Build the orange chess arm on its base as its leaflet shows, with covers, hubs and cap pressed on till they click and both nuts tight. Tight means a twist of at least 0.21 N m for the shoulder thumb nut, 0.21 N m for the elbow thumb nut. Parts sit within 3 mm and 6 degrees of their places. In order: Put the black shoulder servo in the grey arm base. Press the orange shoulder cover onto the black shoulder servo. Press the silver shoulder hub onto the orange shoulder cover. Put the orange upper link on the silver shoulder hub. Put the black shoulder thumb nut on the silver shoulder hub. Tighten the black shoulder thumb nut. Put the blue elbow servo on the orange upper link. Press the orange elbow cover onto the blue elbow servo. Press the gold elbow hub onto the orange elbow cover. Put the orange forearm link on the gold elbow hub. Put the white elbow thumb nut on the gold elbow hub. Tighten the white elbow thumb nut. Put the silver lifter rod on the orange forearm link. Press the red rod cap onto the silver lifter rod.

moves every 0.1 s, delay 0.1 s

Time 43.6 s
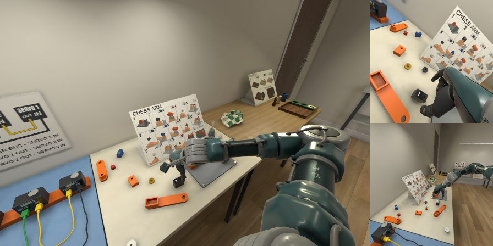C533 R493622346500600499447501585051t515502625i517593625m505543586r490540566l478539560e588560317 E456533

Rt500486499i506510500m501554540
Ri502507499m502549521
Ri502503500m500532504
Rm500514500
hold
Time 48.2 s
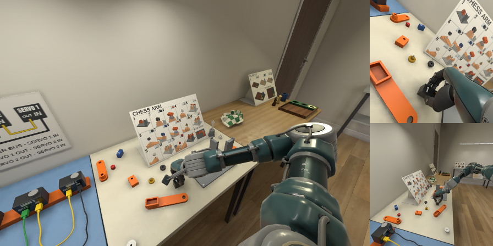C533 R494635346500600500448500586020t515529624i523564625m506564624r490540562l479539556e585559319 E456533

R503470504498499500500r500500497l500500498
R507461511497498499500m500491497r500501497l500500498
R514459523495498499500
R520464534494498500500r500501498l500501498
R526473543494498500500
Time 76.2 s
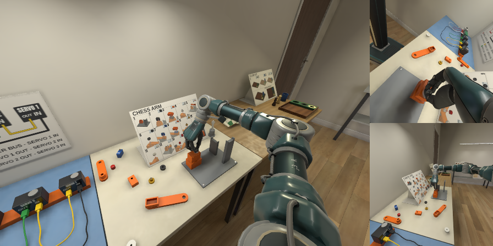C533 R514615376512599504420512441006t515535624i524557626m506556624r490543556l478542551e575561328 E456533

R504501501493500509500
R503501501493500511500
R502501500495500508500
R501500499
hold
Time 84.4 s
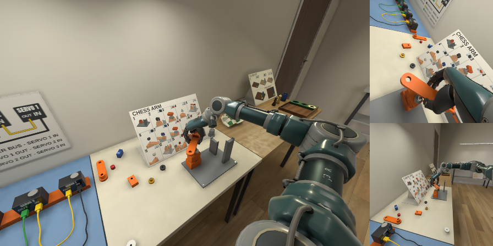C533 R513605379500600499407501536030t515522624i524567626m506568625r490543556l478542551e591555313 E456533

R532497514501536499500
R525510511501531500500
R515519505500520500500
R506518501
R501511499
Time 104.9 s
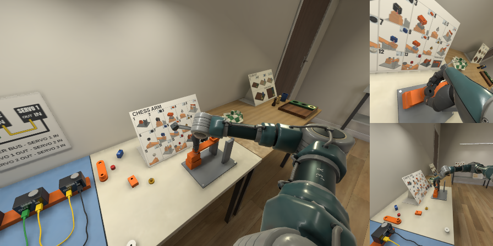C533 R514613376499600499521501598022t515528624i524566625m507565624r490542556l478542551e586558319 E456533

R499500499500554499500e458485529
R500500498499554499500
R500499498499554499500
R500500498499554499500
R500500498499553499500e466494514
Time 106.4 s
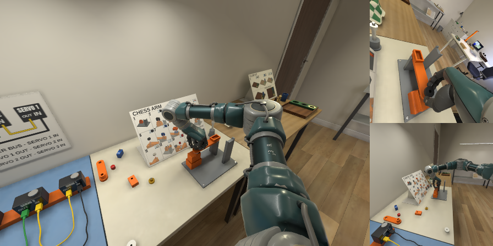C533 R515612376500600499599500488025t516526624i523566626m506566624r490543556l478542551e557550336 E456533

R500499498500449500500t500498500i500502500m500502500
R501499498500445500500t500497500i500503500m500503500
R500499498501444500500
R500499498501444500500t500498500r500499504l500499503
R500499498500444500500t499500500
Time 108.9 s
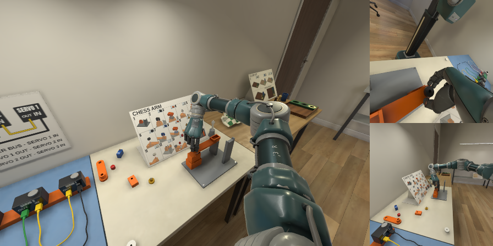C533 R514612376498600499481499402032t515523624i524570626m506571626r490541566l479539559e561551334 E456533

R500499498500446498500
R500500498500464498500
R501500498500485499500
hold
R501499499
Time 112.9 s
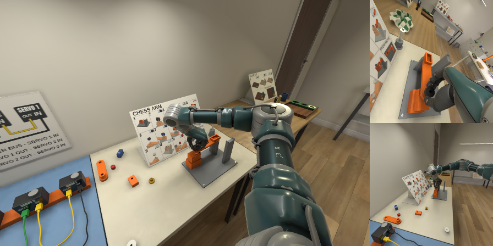C533 R515613376500600500600500502022t514528624i524564625m506565625r490543556l478541551e559551335 E456533

R500499498499520500500
hold
hold
hold
R500499499500498500500t501507498i499497499m500497499
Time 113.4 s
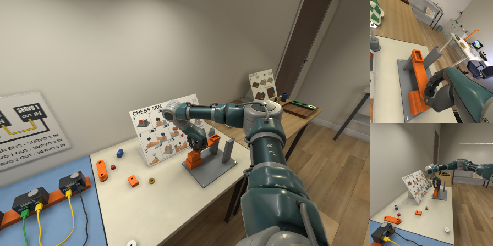C533 R515612375500600500599500485022t515528624i524565625m506565625r490543556l478541551e557551336 E456533

R500499499500493500500t500499500i500501500m500501500e502497499
R500499499500475500500
R500499498500456500500t500499500i500502500m500502500
R501499498500446500500t500498500i500502500m500502500
R501499498500445500500t499497500i500503500m500503500
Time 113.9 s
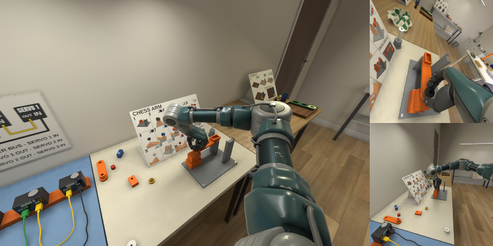C533 R515613376500600499592501539027t515525624i524567625m506567625r490543556l478541551e566551332 E456533

R500499498500445500500t499497500i500503500m500503500
R499499499500444500500
R500499499501444501500t500499500r500499504l500500502
R500499499501444501500t501501500l500499503
R500499498500445501500r500498507l501498506e535519463
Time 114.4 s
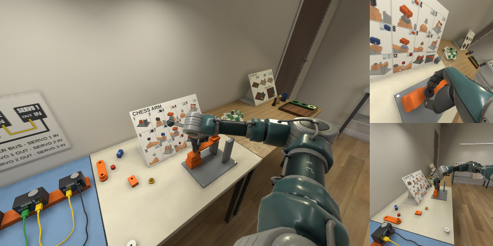C533 R515613376500600499526501596033t514522624i524570625m506570626r490542558l478541552e583557322 E456533

R500499499500447501500
R500499499500451501500r500501503l500500503
R500500499500455501500r500500502l500500502
R500499500500457502500r500500502
R500499500500457502500
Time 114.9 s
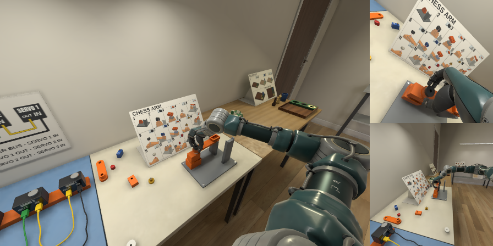C533 R514613376501600499440502580032t515523624i524570625m506570626r490541564l478540558e595563309 E456533

R500498500500457501500l501500501
R499499500500456501500r500499501
R500499499500455501500
R500499499500452500500
R500499499500448500500
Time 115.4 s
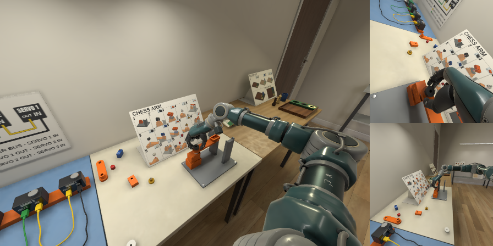C533 R514612376500600499401500513032t515523624i524570625m506570626r490540566l479539559e592561313 E456533

R499499499500445500500
R499499499500444500500e455483534
R499499498500444500500
R500498498500444500500
R500500498500444499500e452491524
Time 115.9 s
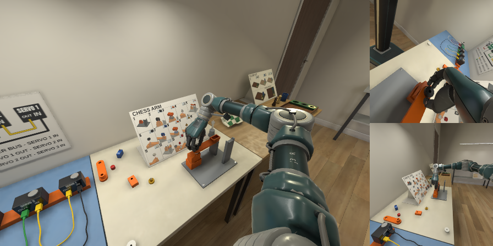C533 R514612376499600500435499424032t515523624i524570625m506570626r490540566l479539559e573553328 E456533

R500500498500444498500
R500499498500444498500
R501500498500444499500e470495510
R501499499500452499500
R501498499500473498500
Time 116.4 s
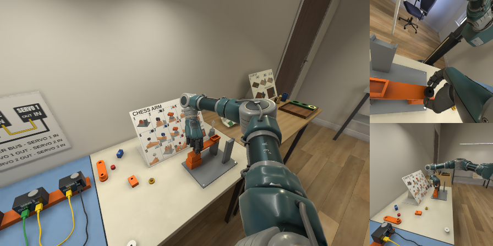C533 R514613375498600499529500404032t515523624i524570625m506570626r490540566l479539559e554550337 E456533

hold
R500500499501499499500
R500500498
hold
hold
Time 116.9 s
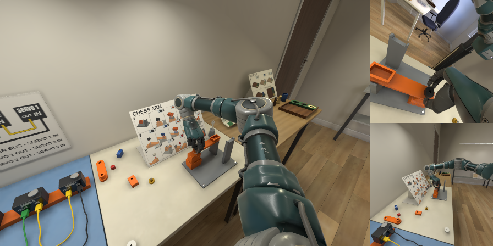C533 R514612375500600499543499410032t515523624i524570625m506570626r490540566l479539559e551549337 E456533

R500499499500502500500t500505500i500495500m500495500
R500500499500504500500
R500500499500505500500t500505500i500495500m500495500
R500500498500505501500t500502499i499499499m500499499
R500499498500509500500t501508498i499497499m500497498r500500499l500500499
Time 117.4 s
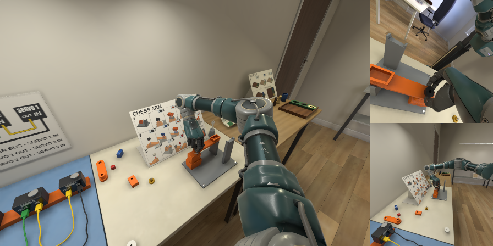C533 R514612376500600499538499408025t515526625i524566626m506566626r490540566l479539559e551549337 E456533

R500499498500516500500t501513496i499494498m500495497r500500497l500500497
R500500499500531500500t502514496i499493498m500494498e509501496
R501500499501546500500m500494498r500500497l501500497
R501499498501553500500r500500497
R500499498500554501500l501501498
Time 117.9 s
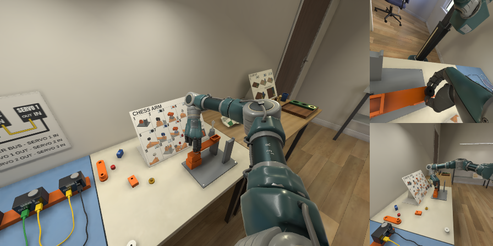C533 R514613376500600500486500401022t515528624i524566625m506566625r490540562l479539556e556550336 E456533

R500499498500554501500r500500497l500500498
R500499498501554500500
R500499498501554500500r500501497l500500498
R500499499501554501500
R500499499501554501500
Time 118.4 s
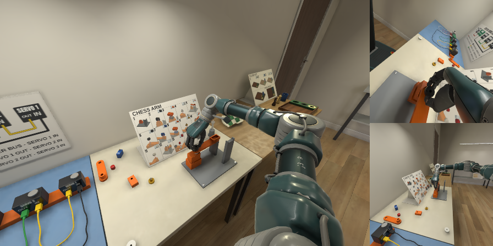C533 R514613376501600499410500457022t515528624i524566625m506566625r490540558l479540553e578555325 E456533

R500499499501552501500r500501499l500501499
R500499498501539501500e522512476
R500499498501524501500
R499499499501516500500r500501499l500501499
R499499499500515500500
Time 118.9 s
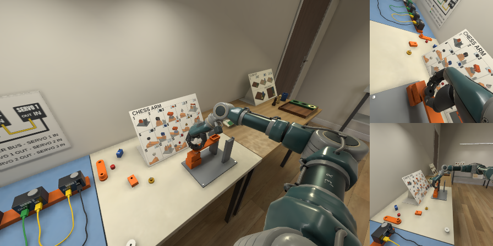C533 R514612376500600499403500525022t515528624i524566625m506566625r490541557l478541552e592560312 E456533

R500499498500515500500
R500499499501514500500
R500499499501515500500
R500499498500522500500e504505493
R500499498500533500500
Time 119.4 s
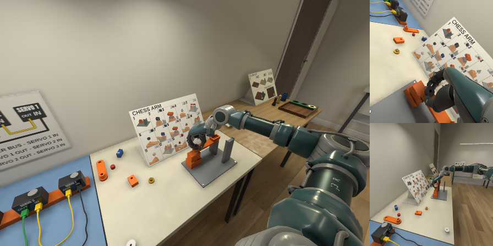C533 R514612376500600499417500555022t515528624i524566625m506566625r490542556l478542551e595562309 E456533

R500499499500540500500
R499499499500543500500
R499499499500545500500
R499499499500548500500
R500499499500552499500
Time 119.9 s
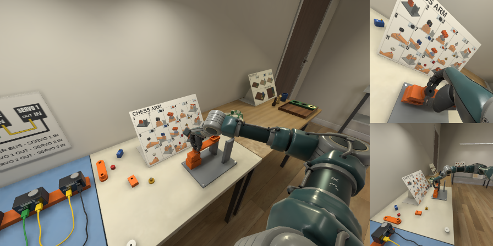C533 R514613376499600499480501598022t515528624i524566625m506566625r490542556l478542551e593561312 E456533

R500499499500554499500
R499499499500555499500
R500499499500555499500e458486533
R500499499500555499500
R500499499500554499500e458487525
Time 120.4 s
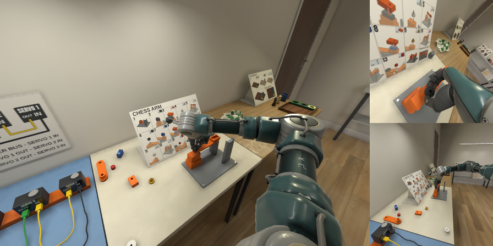C533 R515614376499600500570501571022t515528624i524566625m506566625r490542556l478542551e574555328 E456533

R500500499499554499500
R501499499499555500500
R500499498499555500500e467495514
R500499498499539500500
R500499498499518499500
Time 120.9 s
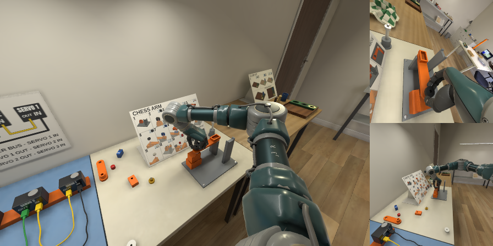C533 R515613376499600500600501493022t515528624i524565625m506566625r490542556l478542551e559552335 E456533

hold
hold
R500499499500498501500t503512498i499494499r499501499
R500499499500493501500t501505499i500497499m500498499r500501500
R500499498500475500500t499500500i500501500m500501500r500499500e510497496
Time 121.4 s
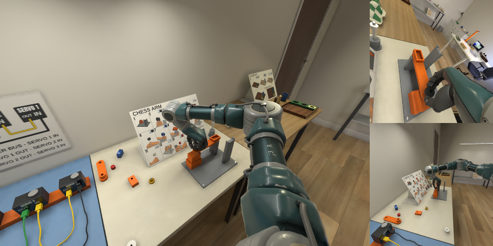C533 R515613376500600499599500488023t515528624i524566625m506566625r490543556l478542551e557551336 E456533

R500499498500456500500t499499500r500499500
R501499498500446500500t499499500i500502500m500502500
R501499499500445500500t499498500i500502500m500502500
R500499499500445500500
R500499498501445500500t500499499
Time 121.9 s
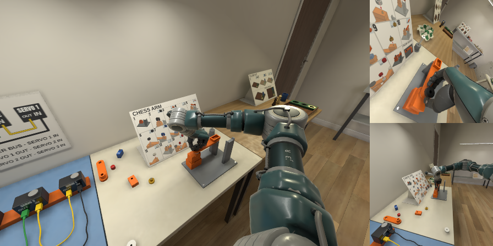C533 R515613376500600499570501572029t515525624i524568625m506568625r490542556l478542551e574553328 E456533

R500499498501444500500t500500499
R500499499500444501500m500501500r500500502l500499501
R500499499500446501500t500499500i500501500r500499506l500498504
R500500499500447501500t500499501m500501500r500499505l501497504e529514468
R500500498500451501500l501499505
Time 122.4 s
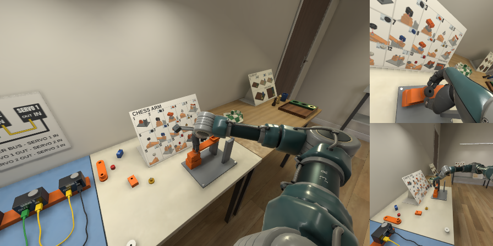C533 R514613376501600499478502597031t515524624i524569625m506569625r490541561l478539554e592561312 E456533

R500499499500455501500i500501500r500500502
R500499500500457501500r500500502l500500503
R500499500500458502500r500500502
R500499500500458502500r500500502l500500502
R500499499500456501500r500500502
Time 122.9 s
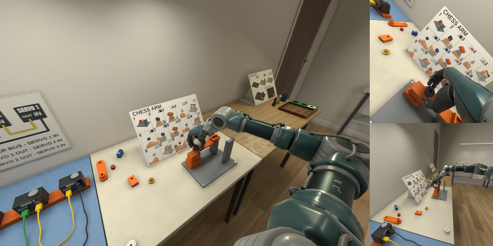C533 R514613376500600499415501552031t515523624i524570625m506570625r490541564l478539559e595562309 E456533

R499499499500455500500r500500502
R499499499500452500500
R500500499500448500500
R500499499500446500500
R499499499500445500500
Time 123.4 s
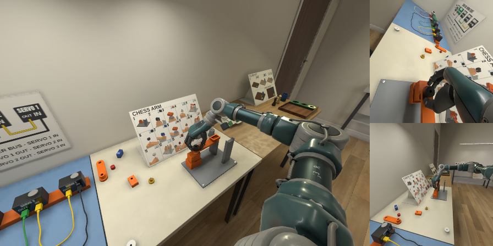C533 R514613376500600500403500475031t515524624i524570625m506570625r490541566l478539559e586558318 E456533

R499499498499444500500
R500499498499444500500e449485530
R500499498500444499500
R500498499501444499500
R500500498500444499500e460493515
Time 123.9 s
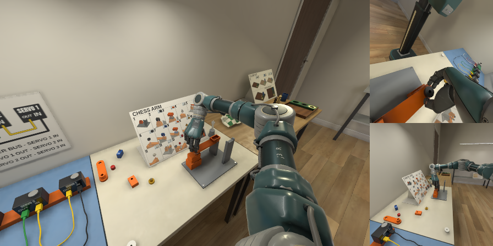C533 R514613375498600500469499405031t515524624i524570625m506570625r490541566l478539559e564552333 E456533

R501499498500444499500
R501498498500452498500
R500499498500473498500
hold
hold
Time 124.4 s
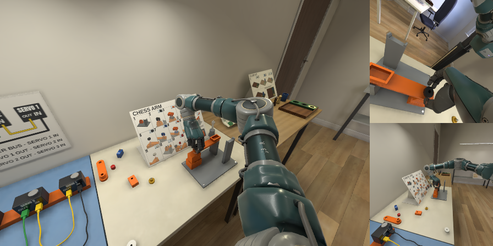C533 R514612375499600498541499409031t515524624i524570625m506570625r490541566l478539559e552549337 E456533

R501500499501500500500
hold
Rt500505500i500496500m500496500
R500499499500503500500
R500499499500504500500t500505500i500496500m500496500
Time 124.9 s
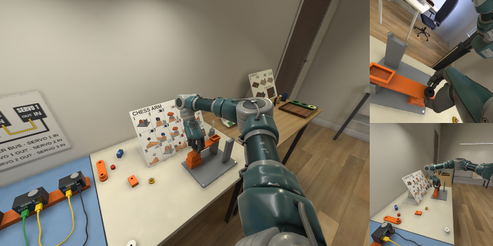C533 R514613375499600499541500409027t515526624i524568625m506568625r490541566l478539559e552549337 E456533

R500499499500505500500t501500500i500496500m500501500
R500499499501507500500t501504499i499499500m500499500
R500500498501511500500t501510497i499497499m500496499r500500498l501500498
R501500498500520500500t501512497r500500497
R501499499500535500500t501510498i499496499r500500497l501501497e511503497
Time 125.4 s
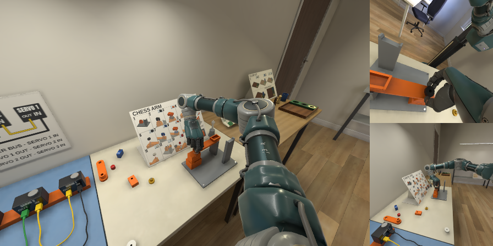C533 R514613376499600500527500404024t514528624i524567625m506567625r490541565l479539558e553550337 E456533

R500499499500543500500t502510498i499495499m500495498r500500497
R500499498500535500500t502511498m500494498r500500497l501500498
R500499498500523500500t502512497i499494499m500493498r500500497l500500498
R500499498500518500500r500500497l500500498
R500499498501518500500l500500498
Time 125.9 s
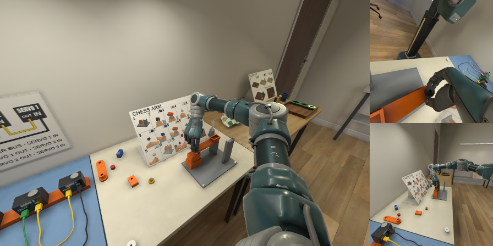C533 R514613376500600499467499406023t514528624i524566625m506567625r490541560l479540554e562552334 E456533

R500499498501518501500r500501497l500501498
R500500499500523501500e516499491
R500500499500536500500
R500499499501548500500r499501499l500501498
R501500498501553500500t502513496i499494498
